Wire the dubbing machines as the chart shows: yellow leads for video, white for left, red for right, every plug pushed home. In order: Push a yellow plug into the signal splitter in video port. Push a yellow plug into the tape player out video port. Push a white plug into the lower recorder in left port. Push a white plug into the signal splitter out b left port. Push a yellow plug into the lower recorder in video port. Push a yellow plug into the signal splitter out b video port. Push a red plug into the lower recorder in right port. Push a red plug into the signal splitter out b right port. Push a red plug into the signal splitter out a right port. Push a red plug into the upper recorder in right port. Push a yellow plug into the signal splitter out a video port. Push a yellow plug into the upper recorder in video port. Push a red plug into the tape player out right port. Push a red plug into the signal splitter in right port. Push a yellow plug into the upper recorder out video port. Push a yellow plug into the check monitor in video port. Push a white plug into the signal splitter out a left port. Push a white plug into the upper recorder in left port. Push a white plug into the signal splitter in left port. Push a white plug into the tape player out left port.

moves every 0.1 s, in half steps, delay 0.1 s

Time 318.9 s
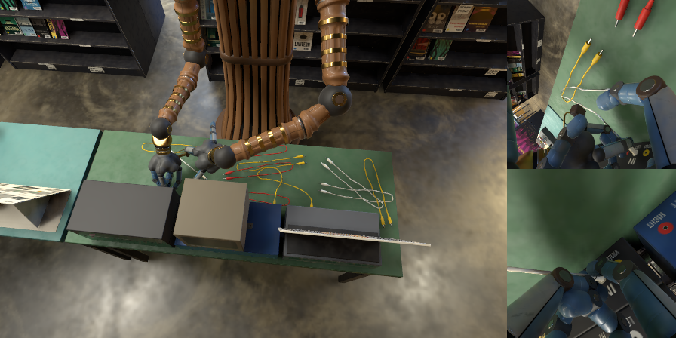C566 R402808362495580440494439421000t500517652i509494678m500476611r491495678e430762506 L438790394452577541581557488026t500523663i644500660m500477663r354500658e565712406

hold
R504498497
R504502504
R504504509
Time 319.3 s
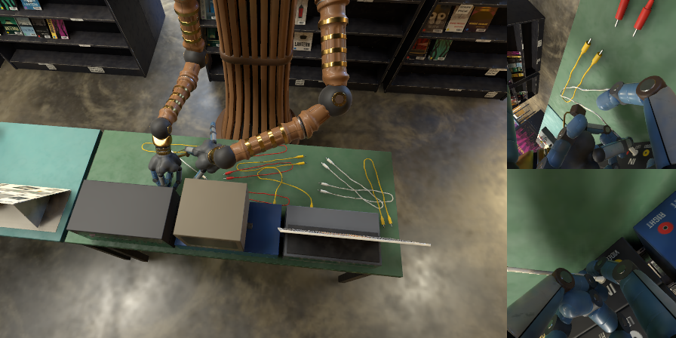C566 R402808362495579440494439421000t500517652i509495678m500476611r490496678e430762506 L438790394452577541581557488026t500523663i644500660m500477663r354500658e565712406

R504504511
R504502511
R502502510
hold
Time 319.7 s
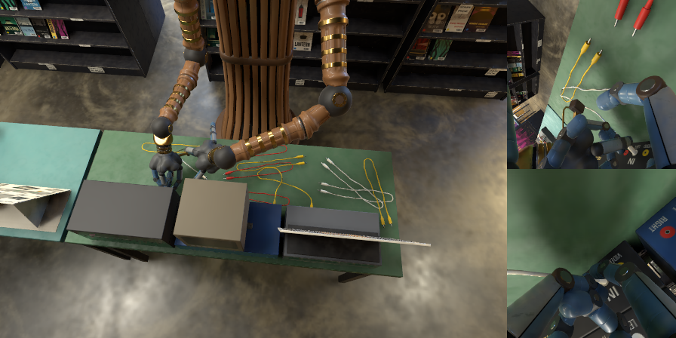C566 R403810364495579439494439421000t500517652i509501678m500476611r490502678e430762509 L438790393452577541581557488026t500523663i644500660m500477663r354500658e565712406

hold
hold
Rt500502500i507500501r493500501
hold
Rt500502501i507500501r493500501
